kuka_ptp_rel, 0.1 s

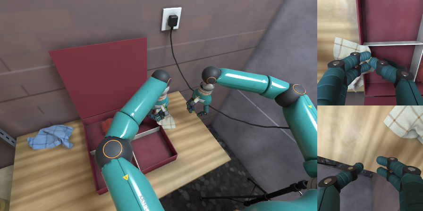R joints 126 56 -81 84 101 -91 32, 585 -125 848, 0 0 -100, 91 41 0, 24, tips 0 -21 146, 12 20 147, -12 20 147. L joints 125 45 -75 69 97 -95 -40, 617 79 854, 0 0 -100, 4 100 0, 0, tips 0 7 143, 12 -7 145, -12 -6 145. Torso joints 308. Base. Camera 232 289 1447, 57 -32 -75, -40 -91 8

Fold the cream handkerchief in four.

R: PTP_REL {A1 -0.05, A2 -0.98, A3 -0.15, A4 -0.54, A5 -0.22, A6 0.29, A7 3.86}
R: GRIP(23.9)
L: PTP_REL {A1 -0.22, A2 0.75, A3 0.11, A4 0.60, A5 0.01, A6 -0.06, A7 3.74}
L: GRIP(0.1)
